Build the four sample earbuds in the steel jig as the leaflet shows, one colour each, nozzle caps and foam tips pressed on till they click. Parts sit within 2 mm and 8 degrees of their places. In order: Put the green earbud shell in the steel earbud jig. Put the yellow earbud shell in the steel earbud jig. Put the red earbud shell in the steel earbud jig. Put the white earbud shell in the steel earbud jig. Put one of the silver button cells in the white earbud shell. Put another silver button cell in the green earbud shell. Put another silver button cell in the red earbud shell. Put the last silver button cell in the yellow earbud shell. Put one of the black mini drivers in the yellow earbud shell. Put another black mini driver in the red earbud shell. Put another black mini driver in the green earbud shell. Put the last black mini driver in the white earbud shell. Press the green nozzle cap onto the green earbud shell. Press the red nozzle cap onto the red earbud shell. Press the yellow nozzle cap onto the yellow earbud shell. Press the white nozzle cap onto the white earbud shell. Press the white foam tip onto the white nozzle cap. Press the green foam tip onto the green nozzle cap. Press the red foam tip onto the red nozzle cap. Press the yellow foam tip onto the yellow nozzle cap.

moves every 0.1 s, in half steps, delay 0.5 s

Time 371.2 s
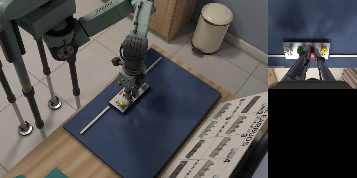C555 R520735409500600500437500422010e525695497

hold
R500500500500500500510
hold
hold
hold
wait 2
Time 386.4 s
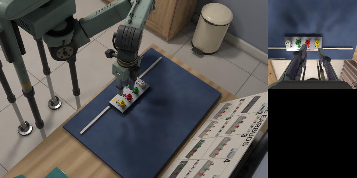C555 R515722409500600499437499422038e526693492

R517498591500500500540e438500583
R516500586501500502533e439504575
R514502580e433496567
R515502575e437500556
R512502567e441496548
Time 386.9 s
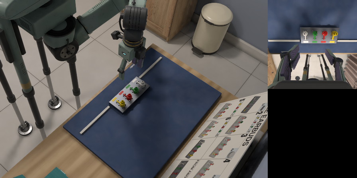C555 R519721429500600499437500422082e519697509

R510502555e448494538
R506502534e464492523
R504500512
hold
hold
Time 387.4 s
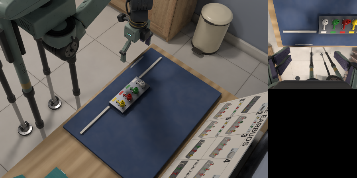C555 R523721450500600499437499422120e503698528

hold
hold
hold
hold
hold
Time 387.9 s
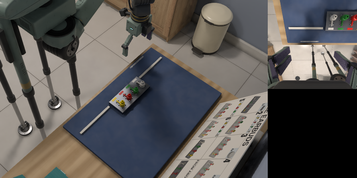C555 R524721456499600500437499422119e496697534

hold
hold
hold
hold
hold
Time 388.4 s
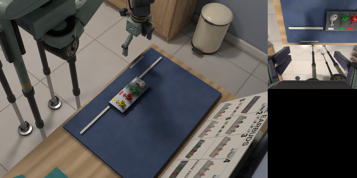C555 R524721456500600500437500422119e496697534

hold
hold
hold
hold
hold
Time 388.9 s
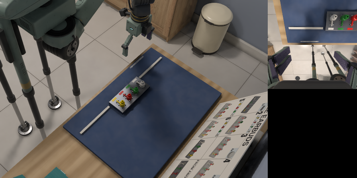C555 R524721456500600500437500422119e496697534

done
